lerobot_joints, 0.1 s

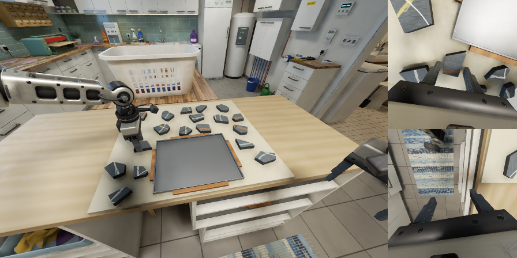R joints 138 90 -129 133 -84 97 -77, 292 -340 112, 0 0 -100, 87 49 0, 80. L joints 111 49 -125 99 -79 70 -26, 456 260 39, 0 0 -100, -94 -35 0, 54. Torso joints 429. Base. Head 6 40. Camera 125 9 412, 76 8 -64, 11 -99 0
{"right_j1.pos": 138.4, "right_j2.pos": 90.5, "right_j3.pos": -129.1, "right_j4.pos": 132.8, "right_j5.pos": -83.9, "right_j6.pos": 96.8, "right_j7.pos": -76.5, "right_grip.pos": 73, "left_j1.pos": 110.7, "left_j2.pos": 48.8, "left_j3.pos": -124.9, "left_j4.pos": 99.2, "left_j5.pos": -78.7, "left_j6.pos": 69.6, "left_j7.pos": -25.6, "left_grip.pos": 49, "t1.pos": 428.8, "forward.pos": 0.0, "left.pos": 0.0, "turn_left.pos": 0.0, "pan.pos": 6.0, "tilt.pos": 40.0}

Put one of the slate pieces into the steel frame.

{"right_j1.pos": 138.4, "right_j2.pos": 90.4, "right_j3.pos": -129.1, "right_j4.pos": 132.8, "right_j5.pos": -83.9, "right_j6.pos": 96.8, "right_j7.pos": -76.5, "right_grip.pos": 73, "left_j1.pos": 110.1, "left_j2.pos": 48.8, "left_j3.pos": -125.0, "left_j4.pos": 99.2, "left_j5.pos": -79.2, "left_j6.pos": 68.9, "left_j7.pos": -25.4, "left_grip.pos": 48, "t1.pos": 428.8, "forward.pos": 0.0, "left.pos": 0.0, "turn_left.pos": 0.0, "pan.pos": 5.9, "tilt.pos": 40.0}
